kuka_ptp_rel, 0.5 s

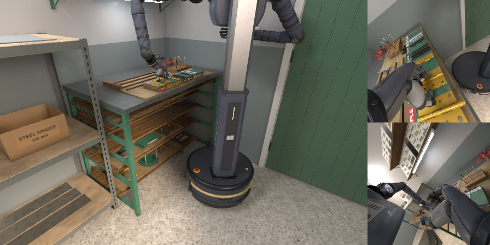R joints 6 45 -43 122 129 -50 3, 235 -7 1221, -75 66 9, 66 75 -1, 45, tips 15 17 124, 21 77 125, 4 77 125, -12 78 122, -27 80 109. L joints -27 89 -72 98 -122 -38 171, 71 428 910, -9 -9 -99, -79 62 1, 17, tips 16 -25 107, 17 -68 108, 7 -45 63, -10 -43 56, -22 -41 51. Torso joints 935. Base. Camera -1298 386 1314, 88 -6 -46, -7 -100 1

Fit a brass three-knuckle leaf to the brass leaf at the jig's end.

R: GRIP(45.3)
L: PTP_REL {A1 0.01, A2 -0.26, A3 0.01, A4 -0.15, A5 0.02, A6 0.09, A7 -0.12}
L: GRIP(1.9)
L: SET_thumb({thumb_x 1.6, thumb_y 0.4, thumb_z 0.5})
